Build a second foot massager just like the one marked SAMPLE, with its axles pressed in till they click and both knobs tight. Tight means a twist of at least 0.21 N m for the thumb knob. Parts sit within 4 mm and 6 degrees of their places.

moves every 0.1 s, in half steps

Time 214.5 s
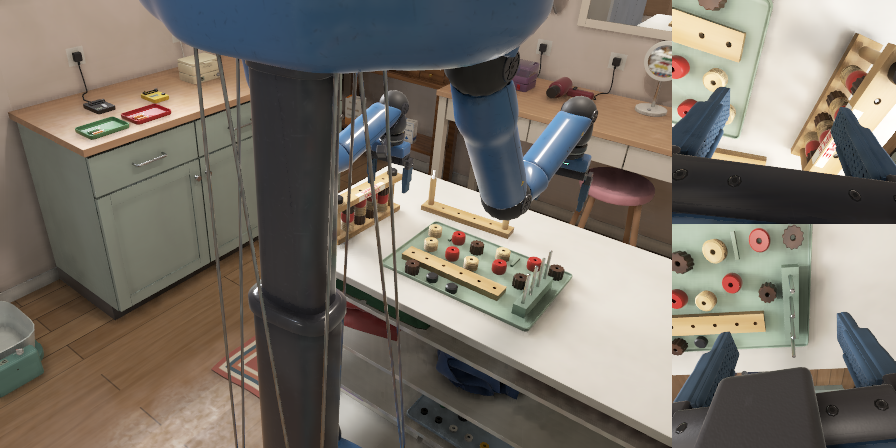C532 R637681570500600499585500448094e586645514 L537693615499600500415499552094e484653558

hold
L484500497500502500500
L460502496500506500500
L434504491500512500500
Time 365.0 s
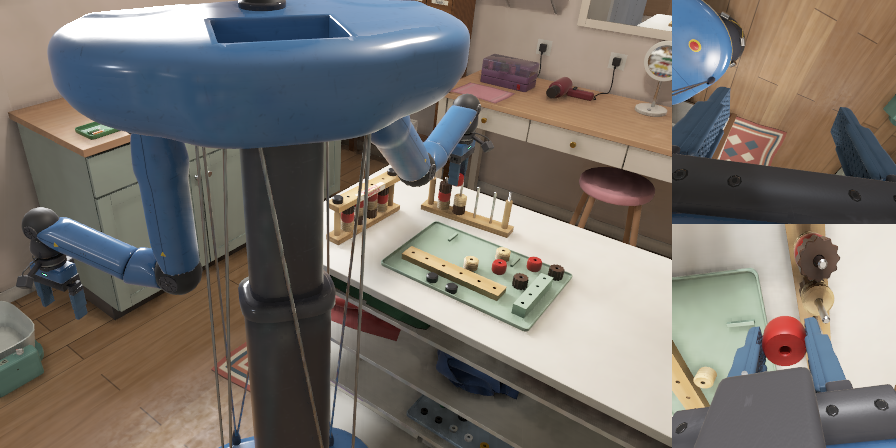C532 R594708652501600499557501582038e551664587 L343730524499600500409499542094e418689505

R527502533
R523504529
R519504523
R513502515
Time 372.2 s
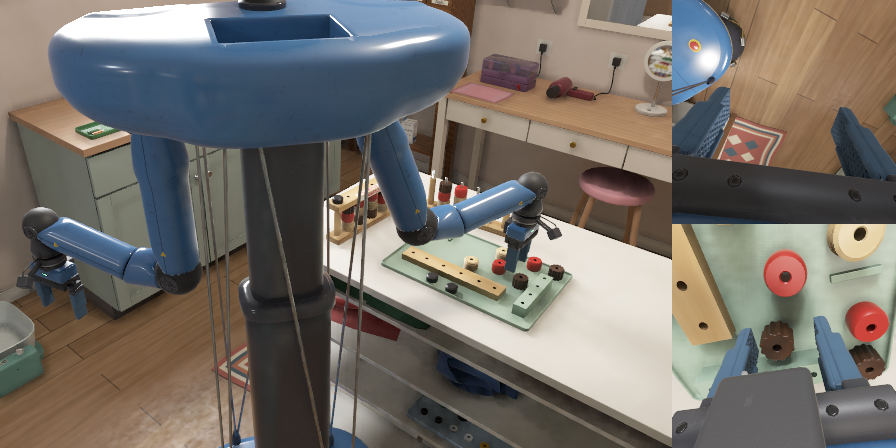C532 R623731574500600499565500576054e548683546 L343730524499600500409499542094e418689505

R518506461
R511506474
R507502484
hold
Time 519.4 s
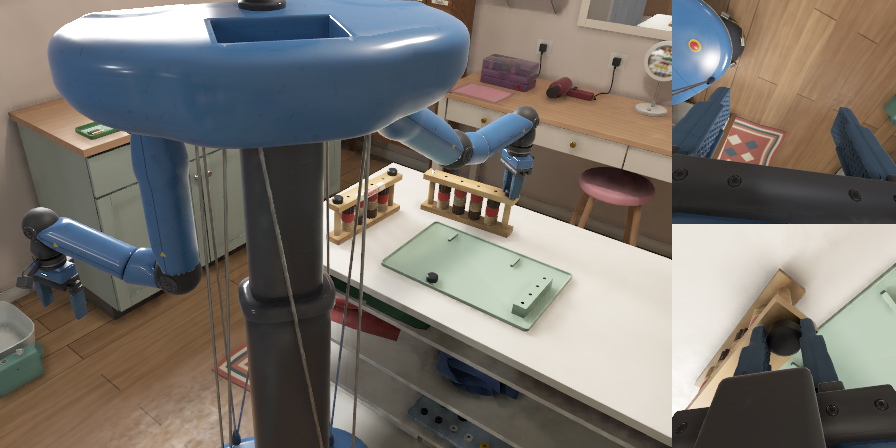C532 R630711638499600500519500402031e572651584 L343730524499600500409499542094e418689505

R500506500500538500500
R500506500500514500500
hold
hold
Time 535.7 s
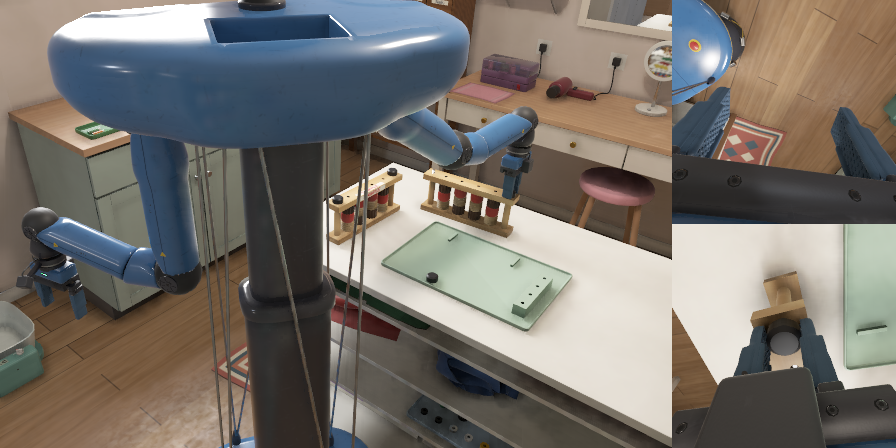C532 R630712639500600501437500423030e571652584 L342730524499600500409499542094e418689505

hold
R500504498500502500500
hold
hold
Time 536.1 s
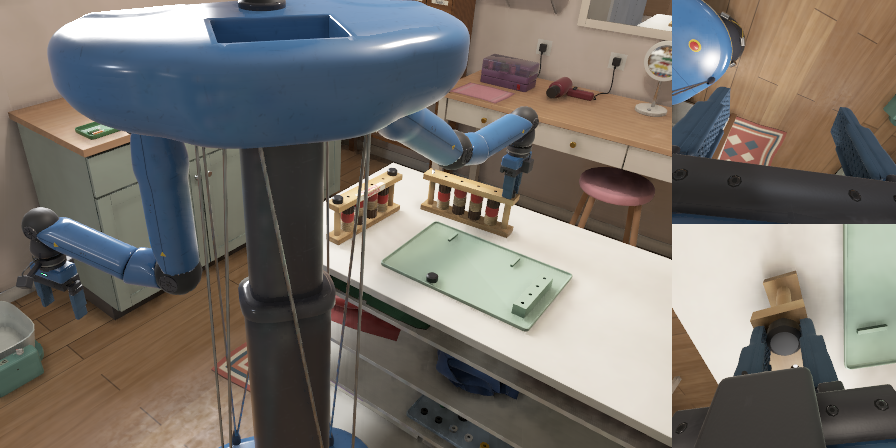C532 R630712639499600501436500423030e571652584 L342730524499600500409499542094e418689505

R500504498500528500500
R502504498500552500500
R502504498500538500500
R500504498500516500500
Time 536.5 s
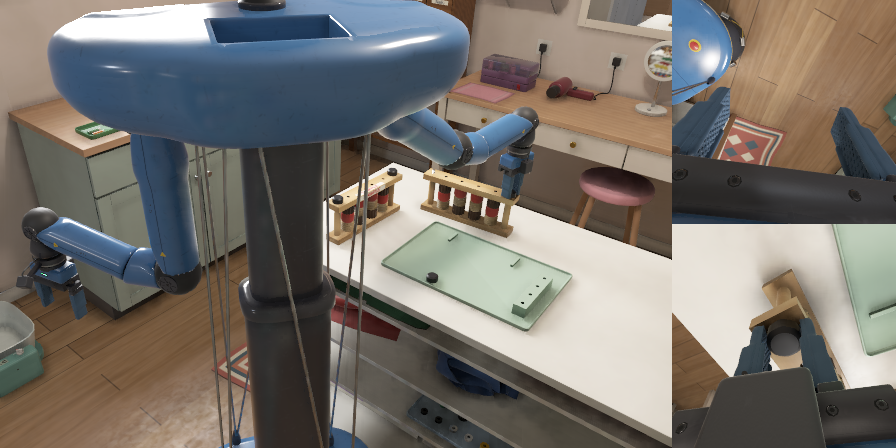C532 R630712639500600501420500440030e572651584 L342730524499600500409499542094e418689505

hold
hold
R500504498500510500500
R500502498500516500500
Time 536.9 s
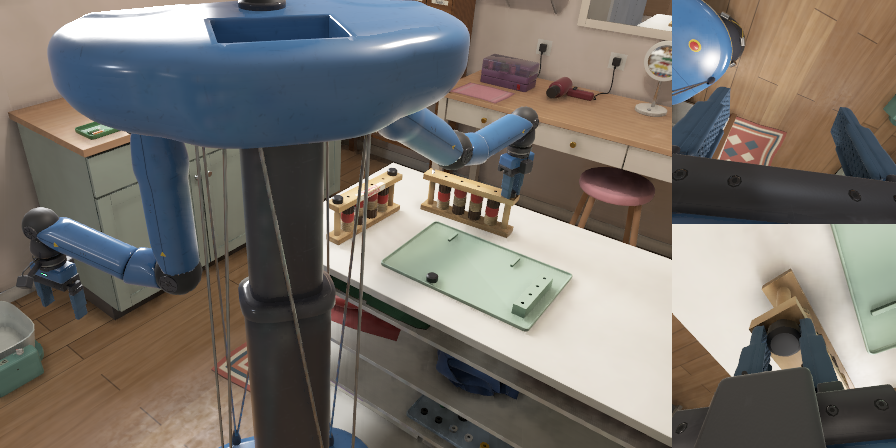C532 R630712639500600501418500443030e571652584 L343730524499600500409499542094e418689505

hold
hold
R500502500500504500522
hold
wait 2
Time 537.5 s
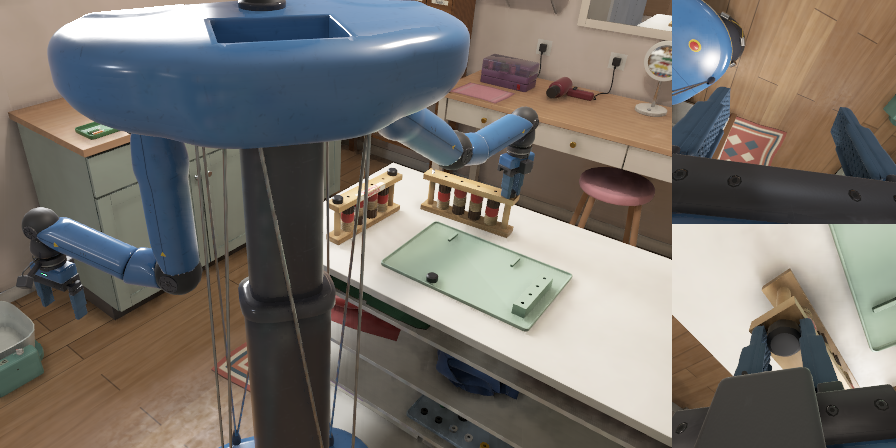C532 R630712639500600501416500445030e571652584 L343730524499600500409499542094e418689505

hold
hold
hold
hold
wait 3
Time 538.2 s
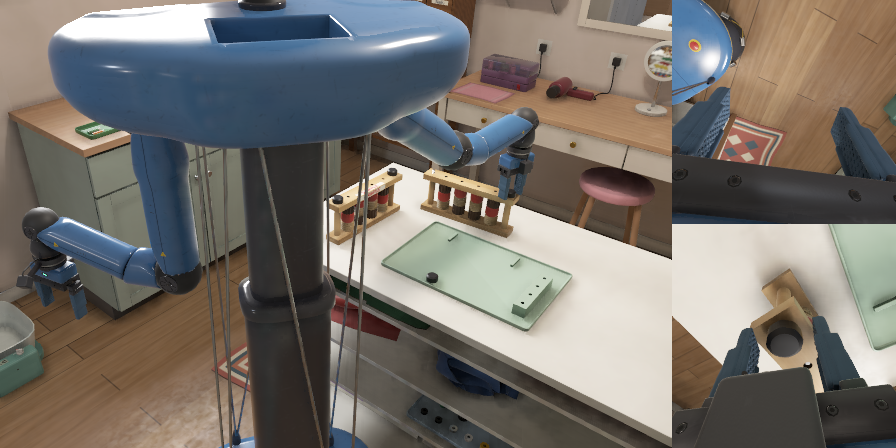C532 R630712639500600501415500447052e571652584 L343730524499600500409499542094e418689505

R500494498
R498488498
R498480500
R498474500
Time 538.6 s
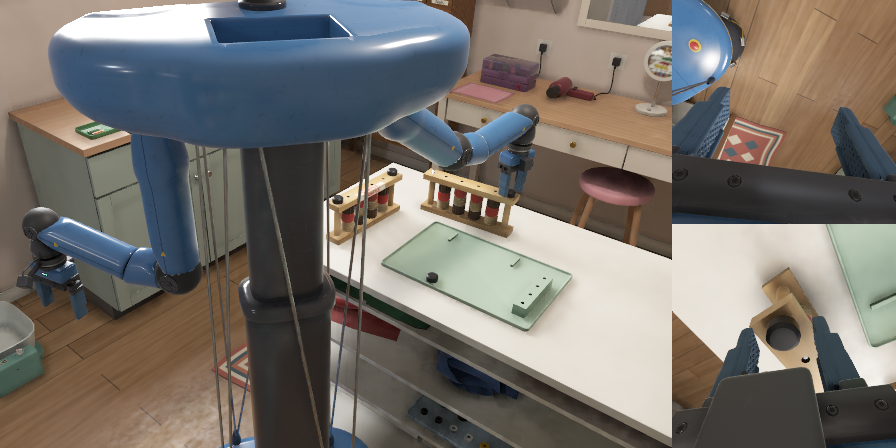C532 R630709639500600501415500447052e571652584 L343730524499600500409499542094e418689505

R496476496500496500500
R490484492500492500500
R485494485500486500500
R479502479500482500500
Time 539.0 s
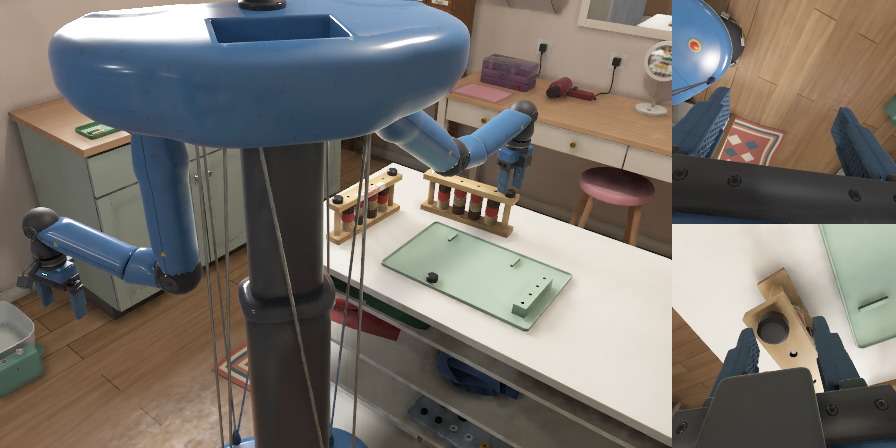C532 R627706636500600501420501440052e569655582 L343730524499600500409499542094e418689505

R473504473500478502500
R469506469498472502500
R467508467498468500500
R465510466500468500500
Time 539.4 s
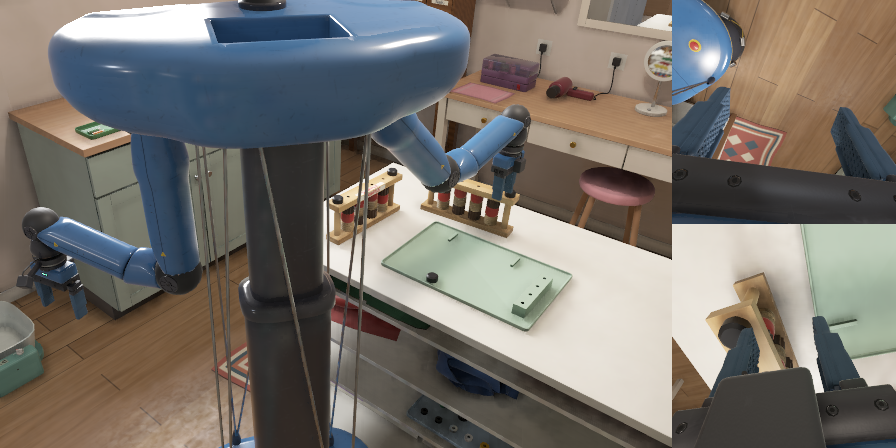C532 R620708629500600501435500424052e564664577 L343730524499600500409499542094e418689505

R466510462500468500500
R466510460500466500500
R468514463500466500500
R468520465498468502500
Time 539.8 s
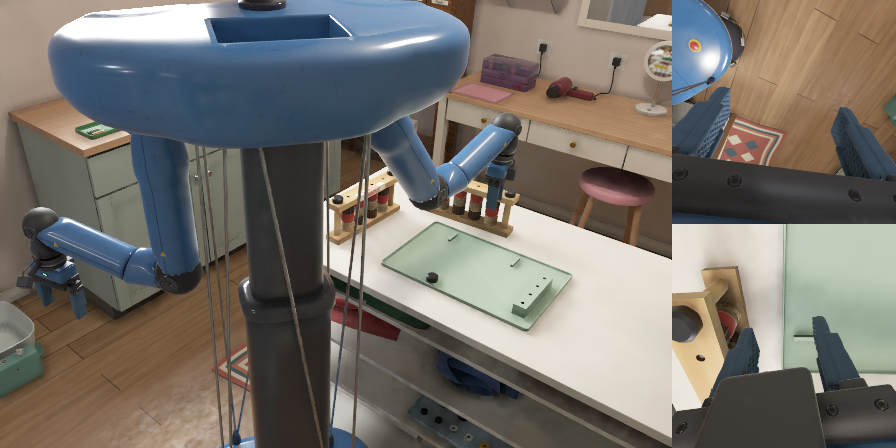C532 R613711621500600501457501410052e556672569 L343730524499600500409499542094e418689505

R467524467498468502500
R467526469500466500500
R465528468500466500500
R465528468500468500500
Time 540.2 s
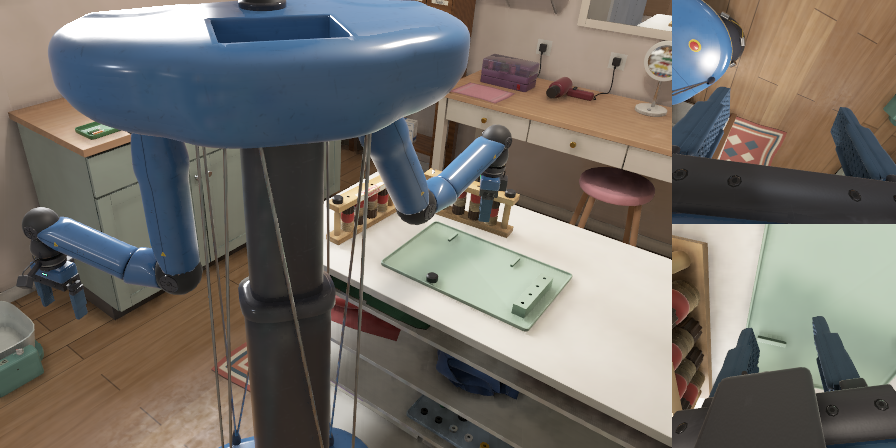C532 R605717614499600501481500402052e549678563 L343730524499600500409499542094e418689505

R467528469500468500500
R467526469500466500500
R469526467498466502500
R469526467498468502500
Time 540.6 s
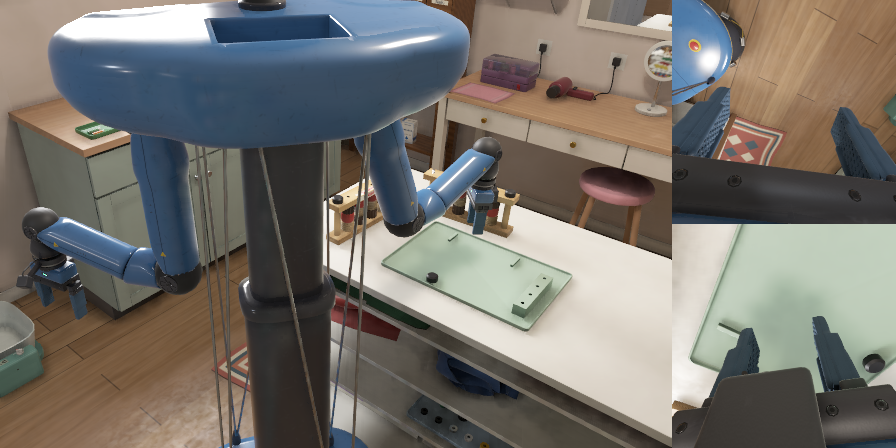C532 R598722606499600500507500400052e542683556 L343730524499600500409499542094e418689505

R468526463500468502500
R466524460500466502500
R464520460498466502500
R460518460498468504500
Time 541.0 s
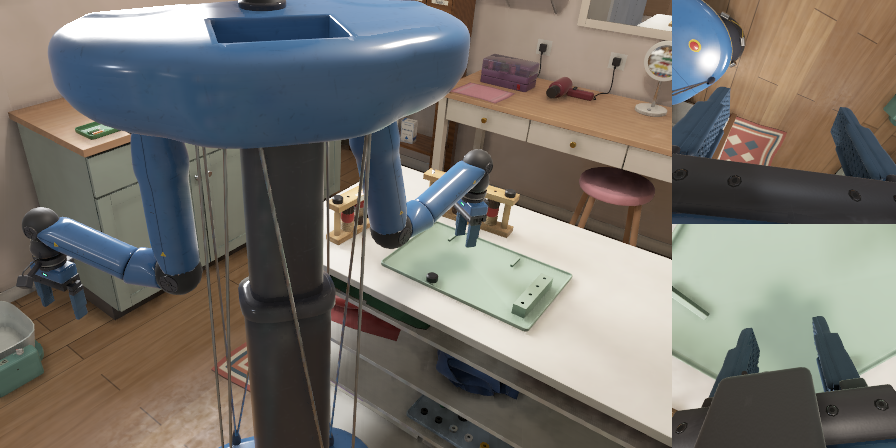C532 R590727597498600499532500405052e534686548 L343730524499600500409499542094e418689505

R458518460498468504500
R458518460498468504500
R458516458498468504500
R460514458498468504500
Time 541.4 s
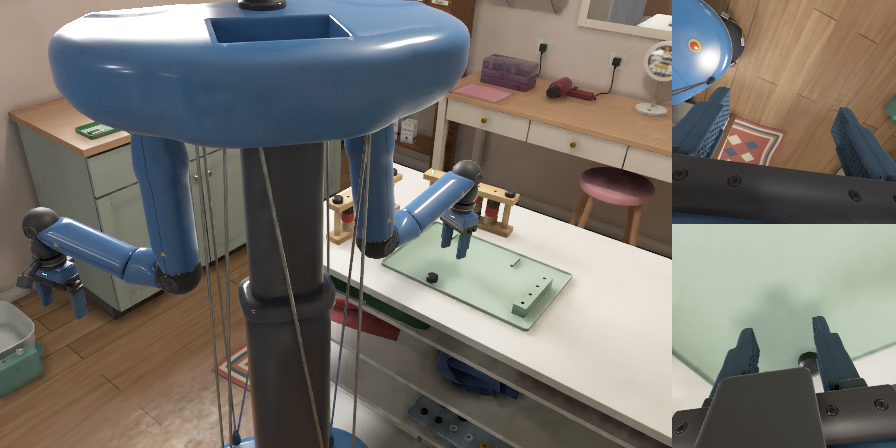C532 R580731588495600497555500416052e525688541 L343730524499600500409499542094e418689505

R464514462498470504500
R465512466498472504500
R471512473498478502500
R477510479498484502500
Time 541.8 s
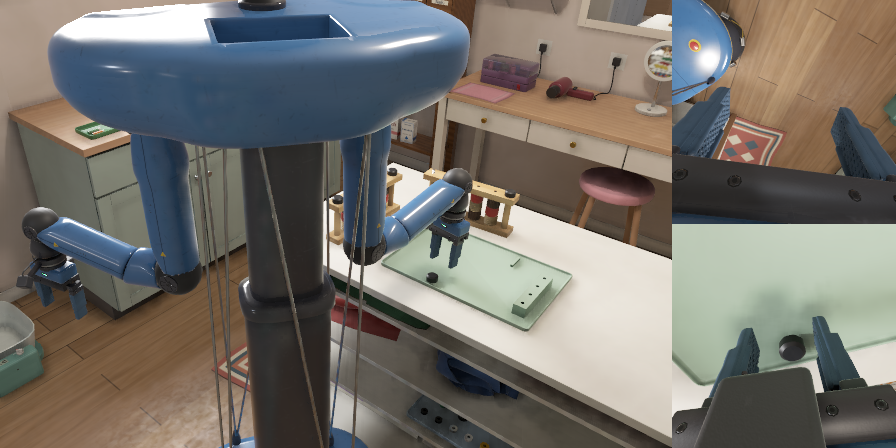C532 R573734581494600494570500429052e518689534 L343730524499600500409499542094e418689505

R483508485498488502500
R490504492500492500500
R496502496500496500500
hold
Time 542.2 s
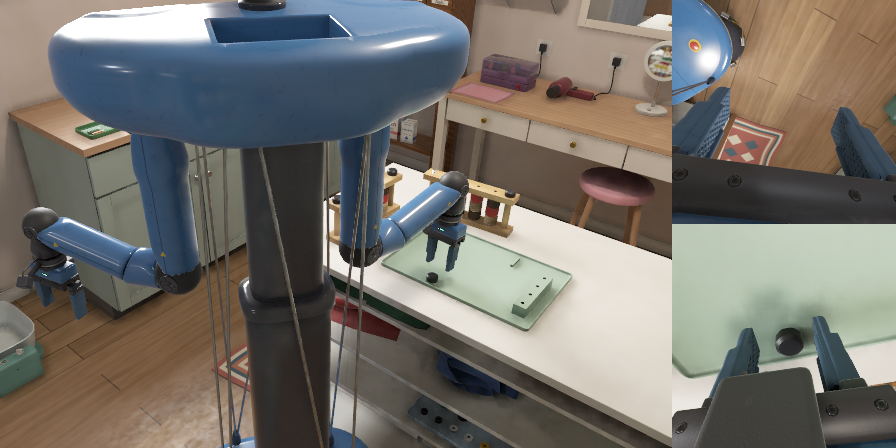C532 R572735579494600494574500432052e515689532 L343730524499600500409499542094e418689505

hold
R498502498500500500492
R494506496
R490508492498500502500
R487512487
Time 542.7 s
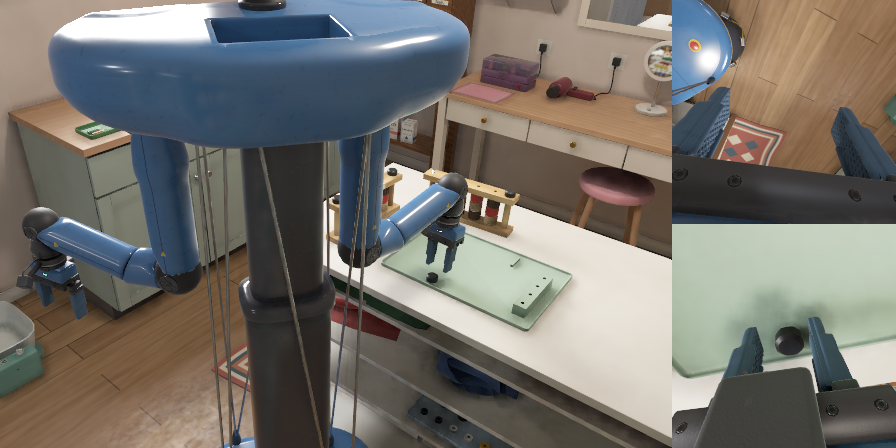C532 R570736578493600493574500432044e514689532 L343730524499600500409499542094e418689505

R487516485498500502500
R487516483496500504500
R489514485
R490514490498500502500
